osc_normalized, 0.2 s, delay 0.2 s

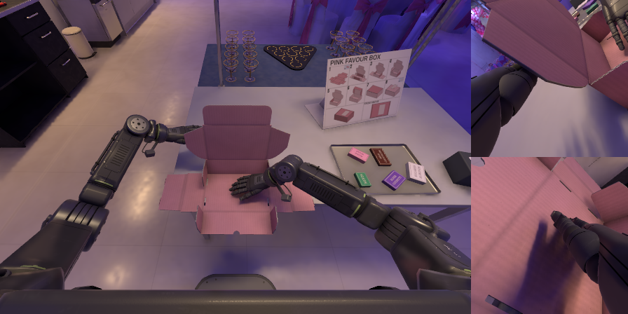R 429 -71 774, 1 -5 -100, 9 100 -4, 25, tips 47 87 63, 22 120 81, 4 130 84, -15 122 82, -33 103 72. L 577 165 874, 11 -30 -95, -31 90 -32, 24, tips 46 -88 62, 23 -120 81, 3 -129 86, -15 -122 82, -34 -103 71. Base. Head 0 53. Camera 126 1 1414, 60 0 -80, 0 -100 0

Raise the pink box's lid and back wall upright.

[0.000, 0.002, 0.000, 0.000, 0.000, 0.000, 0.74, 0.000, 0.000, 0.000, 0.000, 0.000, 0.000, -0.003, -0.012, 0.000, 0.000, 0.000, 0.000, 0.000, 0.000, 0.000, -0.031, 0.003, 0.016, -0.004, 0.005, -0.042, 0.38, 0.000, 0.000, 0.000, 0.000, 0.000, 0.000, 0.000, 0.000, 0.000, 0.000, 0.000, 0.000, 0.000, 0.000, 0.000, 0.000, 0.000, 0.000, 0.000, 0.000]
